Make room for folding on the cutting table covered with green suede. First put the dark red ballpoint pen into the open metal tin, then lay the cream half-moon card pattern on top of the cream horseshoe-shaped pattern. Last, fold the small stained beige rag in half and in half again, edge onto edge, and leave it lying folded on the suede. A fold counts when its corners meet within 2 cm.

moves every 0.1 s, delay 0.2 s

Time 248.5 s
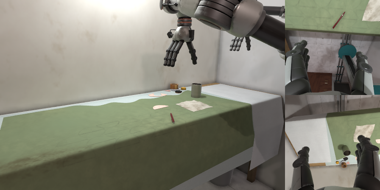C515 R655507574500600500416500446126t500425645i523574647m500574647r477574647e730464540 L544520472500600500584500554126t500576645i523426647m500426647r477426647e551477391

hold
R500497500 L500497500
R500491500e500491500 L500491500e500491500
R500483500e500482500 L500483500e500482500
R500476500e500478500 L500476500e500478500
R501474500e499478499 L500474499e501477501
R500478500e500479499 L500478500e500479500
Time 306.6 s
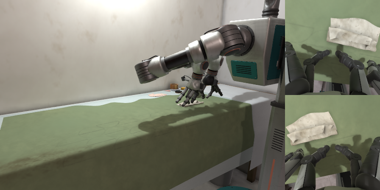C515 R598582555491597524592499539013t500484645i523603629m500514646r477603629e641498610 L573585540487597520579499561014t500517645i523398630m500485646r477399631e506533491

R495515506 L497509504501505501500e502507494
R494512508 L496509507e500503496
R494508510t500499500 L494507510
R494504512 L493505511
R494502512 L492503511
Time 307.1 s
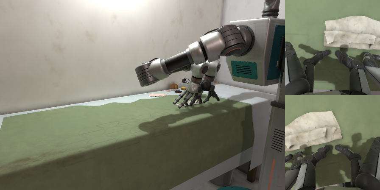C515 R595589558490597524592500539012t500484645i523603629m500514646r477603629e641502610 L571589543486597522584500554013t500516645i523398630m500485646r477399631e507536489

R493501512t500499500 L492501511
R494501513 L491500511
R494500513 L492500511
R494500513 L492500511
R494500513 L492500511
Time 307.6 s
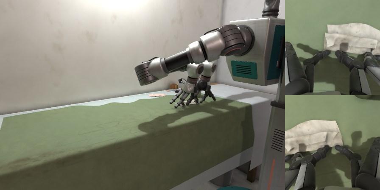C515 R592590565490597524592500539013t500483645i523603629m500514646r477603629e644502612 L566590549486597522584500554013t500516645i523398630m500485646r477399631e506535489

R494500513 L492500511
R494500512 L492500511
R494500512 L492500511
R494500512 L492500511
R494500512 L492500510
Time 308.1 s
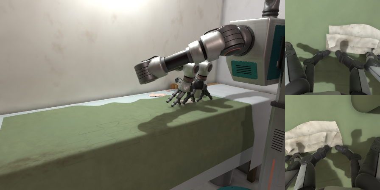C515 R588590572490597524592500539013t500483645i523603629m500514646r477603629e646502614 L562590555486597522584500554013t500516645i523398630m500485646r477399631e506534490

R495500510 L494500508
R498500505 L497500504
hold
hold
R499497500501501498500 L500497500499499503500
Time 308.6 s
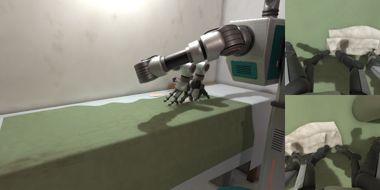C515 R586590576490597524592500539013t500483645i523603629m500514646r477603629e647502615 L559590559486597522584500554013t500516645i523398630m500485646r477399631e506533490

R499495500502502495500 L500495499497498505500
R498496501 L499496499
R496500502 L497500500
R497503501 L497503500
R500505500 L499505500
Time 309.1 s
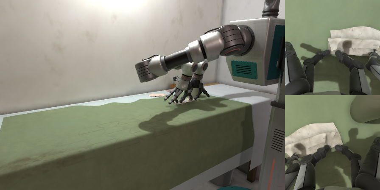C515 R585589576495597525593495537013t500483645i523603629m500514646r477603629e645501613 L559589559482596519583505555013t500516645i523398630m500485646r477399631e506533493

R501505500 L500505500
hold
L500501499
R501501498t500501500 L501501497
R503501495 L503501494
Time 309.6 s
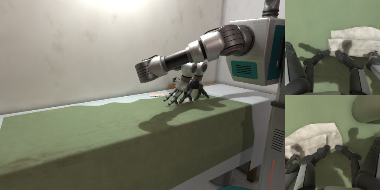C515 R585590576495597525593495537013t500483645i523603629m500514646r477603629e645502613 L558590558482596519583505555013t500516645i523398630m500485646r477399631e506533492

R506501491 L505501491
R508501488 L508501488
R509500485e494496496 L509501485
R510500483e495497497 L510501484
R510500483 L511501483
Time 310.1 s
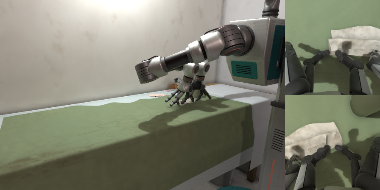C515 R589591571495597526593496537013t500484645i523603629m500514646r477603629e644501612 L562590553482596519583505555013t500516645i523398630m500485646r477399631e506534491

R510501484 L511501483
R509501485 L510501485
R507500488 L507501488
R506500491 L506501490e503507497
R503501495 Le503507497
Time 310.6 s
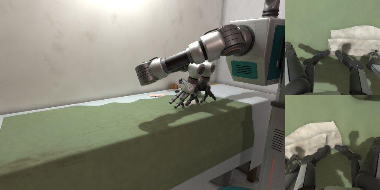C515 R594590563495597526593495537012t500484645i523603629m500514646r477603629e641502610 L567590545482596520583505555013t500516645i523398630m500485646r477399631e507536490

R501500498 L501500498
R500499500t500499500 L500499500
R500498500 L500498500
R500498500
L500499500
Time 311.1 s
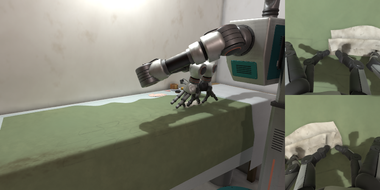C515 R595590562495597525593495537013t500483645i523603629m500514646r477603629e641502610 L568590544482596519583505555014t500517645i523398630m500485646r477399631e507537489

hold
hold
R500498501 L499500500
R500496501 L498500501
R500496502t500501500 L497499501
R499497504 L497498502
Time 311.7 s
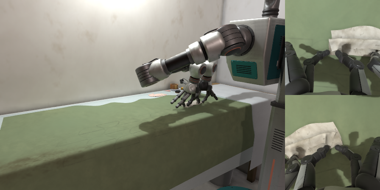C515 R595589562495597525593495537013t500483645i523603629m500514646r477603629e641501610 L567590544482596519583505555014t500517645i523398630m500485646r477399631e507537489

R498497505 L497496503
R498497506 L497495505
R498497506 L496494506
R497496506 L495493506
R497495507 L495494506
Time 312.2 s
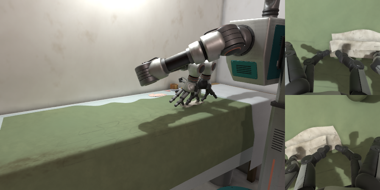C515 R594587564495597525593495537013t500484645i523603629m500514646r477603629e643500611 L565588546482596519583505555014t500517645i523398630m500485646r477399631e507536489

R497496507 L495496506
R498498505 L497498504
hold
hold
hold
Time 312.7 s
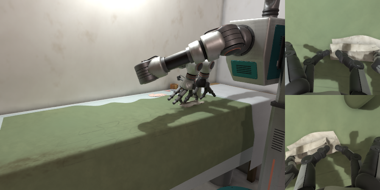C515 R593586567495597525593495537013t500484645i523603629m500514646r477603629e644498612 L564586548482596519583505555014t500517645i523398630m500485646r477399631e506534489

R499499503 L497499503
R498499508 L494499507
R497500511 L492500509
R497501512 L491501509
R498502513 L490502509
R499503514 L490503508
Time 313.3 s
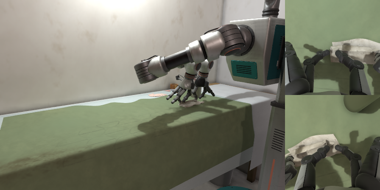C515 R592585571495597525593495537013t500484645i523603629m500514646r477603629e646498614 L561585551482596519583505555014t500517645i523398630m500485646r477399631e505533489

R499503513 L490504507
R499504512 L491504507
R498504511 L493504506
R498503509 L495503505
R500502505 L497502503
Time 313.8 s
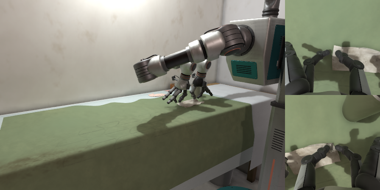C515 R591587578495597525593495537013t500484645i523603629m500514646r477603629e649499616 L555587555482596519583505555014t500517645i523398630m500485646r477399631e505532488

hold
R500500500 L500500500
hold
R499500500500499500500t500497500m500503500 L501500501t500503500m500497500
R495500498500496501500t500495500m500505500 L505499504501500499500t500505500m500495500
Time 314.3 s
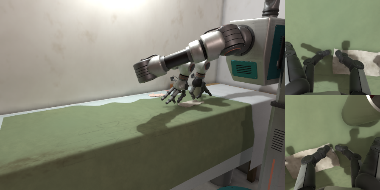C515 R590588580495597525593495537013t500484645i523603629m500514646r477603629e650499616 L554588556482596519583505555014t500517645i523398630m500485646r477399631e505532488

R491499496499493502500 L510499507501499498500t500504500
R488499494499490502500 L512501507502498497500
R488500494499488503500 L510503507
R490504495499491502500 L505505504501500498500
R495508498499496501500 L502507501
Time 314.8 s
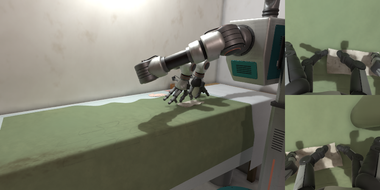C515 R586588578490597524588498548022t500479645i523603629m500519646r477603629e649499616 L559588559484597521582501557022t500521645i523398630m500481646r477399631e506534490

R498509499 L500507500
R499508500500499501500 L501506500
Lt500501500
R500503500
Rt500498500 Lt500502500
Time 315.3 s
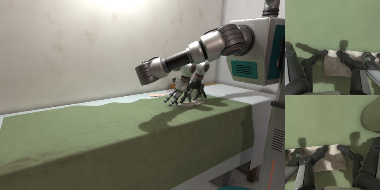C515 R584591577485597521584501554021t500480645i523603629m500519646r477603629e649501616 L560591560486597522582499557022t500520645i523398630m500480646r477399631e507535490

hold
Rt500502500m500498500 Lt500498500m500502500r500498498
Rt500504500m500496500 Lt500496500m500504500
R499503499
Rt500504500m500496500 L500503501t500496500
Rt500499500m500496500 Lt500501500m500504500
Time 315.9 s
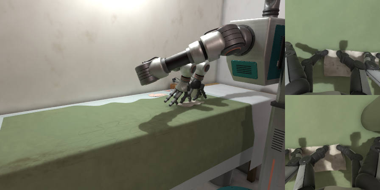C515 R584591576485597521584501554017t500482645i523603629m500516646r477603629e649502616 L560591560486597522583499556019t500519645i523398630m500482646r477400631e507535490

Rm500496500
Rm500496500 Lm500504501
Rm500496500 Lm500504500
Rm500496500 Lm500504500
Rm500495500 Lm500505500
Lm500505500
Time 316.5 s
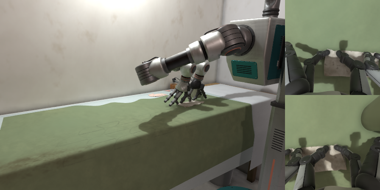C515 R584591576485597521584501554012t500482644i523603629m500511646r477603629e649502616 L560591560486597522582499557015t500519645i523398630m500486647r477400631e507535490

Rm500495500 Lm500505500
Rm500495500 Lm500505500
Rm500495500 Lm500505500
Rm500495500 Lm500505500
Rm500495500 Lm500505500
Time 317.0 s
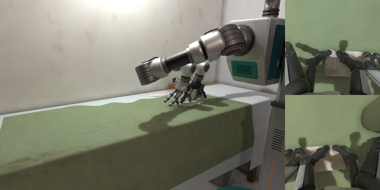C515 R584591576485597522584501554007t500481644i523603629m500507647r477603629e649502615 L560591560486597522583499556011t500519645i523398630m500491647r477400631e507535490

Rt500503500m500495498 Lm500505500
Rt500508498i500497503m500489494r500497503 Lt500499500m500502499
Rt500513496i500494505m500483490r500494505 Lt500494498i500501500m500508496r500499499
Ri500492506r500492506 Lt500489496i500504503m500515492r500502502
R500502501t500511496i500494505r500494505 Lt500487495i500506505m500517491r500505504
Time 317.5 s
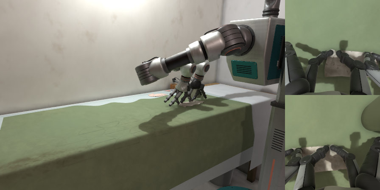C515 R584591576485597521584501554000t500484644i523601630m500498644r477601630e648502615 L560591560486597522583499556006t500519645i523398630m500496646r477400631e507536490

R500502500i500494505m500487493r500494505 L500502500i500506505r500507505
R499502500i500493505r500493505 L501502500i500504503r500507505
R499502500i500494504r500494504 L501502501i500503502r500507505
R498502499 L501502501i500503502r500507504
Rt500511496i500496502m500486492r500496502 L501502501r500506504
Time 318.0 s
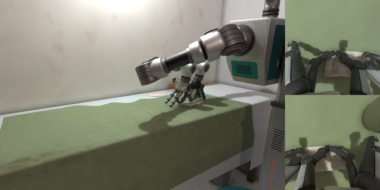C515 R584591576485597521584501554000t500485644i523591639m500497644r477591639e648502615 L560591560486597522582499557000t500517644i523408638m500500644r477408638e507536490

Ri500496503r500496503 Li500503502r500505503
Ri500495503m500485492r500495503 Lr500505503
Rt500511495i500497502r500497502 Lr500504502
Ri500501499r500500499
Ri500501499r500499500 L501501501r500504502
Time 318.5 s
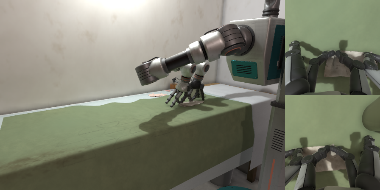C515 R583591576485597521584501554000t500486644i523585643m500498645r477586642e648502615 L560591560486597522582499557000t500516644i523412641m500500644r477413641e507536491

R499498500r500498501 L501498501r500505502
R499493499i500498501r500495503 L501493501r500505503
R500488498t500511495i500497502 L502488499r500505502
R501486496m500484491r500497501 L503486497r500504502
R502486496i500498501 L504486497
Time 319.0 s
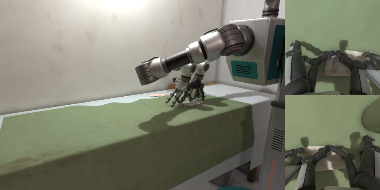C515 R583589576485597521584501554000t500486644i523584642m500498645r477583643e649500616 L560589560486597522583499556000t500516644i523413641m500500644r477418643e507535491

R502488496i500500499r500499500 L503487497r500502501
R500493497i500501499r500497501 L502492498
Ri500499500m500487491
R499499499i500496502
Rt500509497i500494503m500490494r500496502
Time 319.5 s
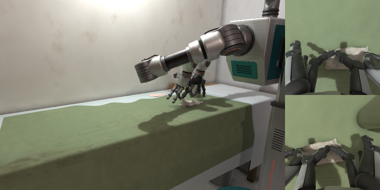C515 R584583575485597521584501554000t500486644i523582643m500498645r477579644e649497616 L561583558486597522582499557000t500516644i523413641m500500644r477422645e506533492

R500500500t500504498i500494503m500496497r500494503
R500502501500499499500t500500499i500503499m500502499r500502499 L502498499
R499503503500497499500t500495500i500514492m500513502r500516492 L503495497
R498504504t500491500i500523486m500520502r500526484 L503494494
R498505504t500492501m500518502 L504494493
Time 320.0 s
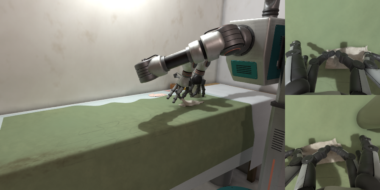C515 R584584575485597521583500555000t500486644i523579645m500501644r477576646e649497616 L561583558486597522583499556000t500516644i523413641m500500644r477422645e506533492

R498506502i500512491m500511501r500513490 L504495493
R498506500i500506495 L504496493
R497505499i500504497m500501500 L503498494
R496503498 L502499496
R496502498t500501500m500499500r500501499 L502500497
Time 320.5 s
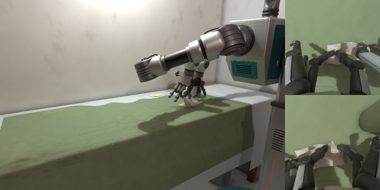C515 R583587576486597521582500557024t500478645i523601630m500520647r477602630e648499615 L564580554486597522582500557000t500516644i523413641m500500644r477422645e506532492

R497502498
R497502498
hold
R499500499
Ri500502498
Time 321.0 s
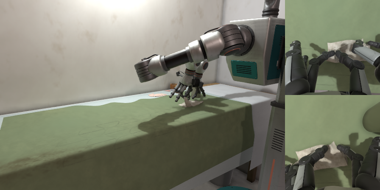C515 R581588575486597521583500556023t500479645i523601630m500519647r477603629e647500614 L564580553486597521582500557000t500516644i523413641m500500644r477422645e506532492

hold
hold
R503500503501504499500e498495499
R506500505502508498500
R507500506502511497500
R508500508502513496500
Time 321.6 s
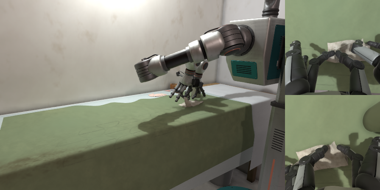C515 R582588576487597523585499553022t500479645i523601631m500519647r477603629e646499614 L564580553486597521582500557000t500516644i523413641m500500644r477422645e506532492

R507503507501511497500
R506506504501507498500 L500502501
R503508502 L499505502
R501508501 L499506502
R501505501 L499507502
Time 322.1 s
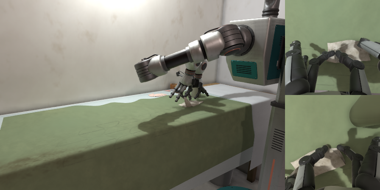C515 R586589579496596526593493537022t500479645i523601631m500519647r477603629e645500613 L564580554486597521582500557000t500516644i523413641m500500644r477422645e506533492

R502502501 L499508503
R504502501 L499509503
R506502502 L499509503
R507502503 L500509503
R508502504 L500509503
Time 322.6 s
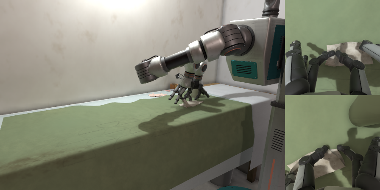C515 R587591579496596526593494537023t500478645i523601631m500519647r477603629e646501614 L564585555486597521582500557000t500516644i523413641m500500644r477422645e507534491

R509501504 L499508503
R509501503 L499508503
R507501502 L499507502
R506501500 L499505501
R505501500 L500504501
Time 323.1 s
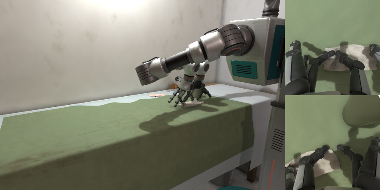C515 R591591581496596526593494537024t500478645i523601631m500519647r477603629e649500616 L563589557486597521582500557000t500516644i523413641m500500644r477422645e507536491

R504501500t500502500 L500503500
hold
hold
hold
Lt500490496i500499499m500512493r500498499
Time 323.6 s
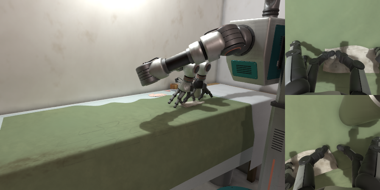C515 R593590581496596527593494537023t500479645i523601631m500519647r477603629e650500617 L563590557485597521583500556000t500516644i523413641m500500644r477422645e508536491

L499502500t500496498i500493495m500500498r500489494
Lt500502500i500491494m500486501r500483490
Lt500505501i500490493m500482502r500482489
Lt500506501i500492494m500482503r500485489
Lt500506502m500490502r500490492
Lt500505501i500496496m500493501
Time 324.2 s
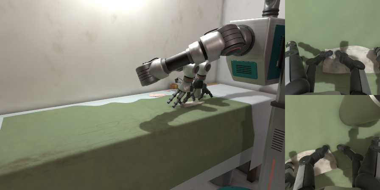C515 R593590581496596527593493537023t500479645i523601631m500519647r477603629e650500617 L563591557486597521583500556013t500518644i523403634m500487645r477404635e507537491

Lt500504501i500496496m500495501
Lt500504501m500495501
L499502500
hold
L499502499
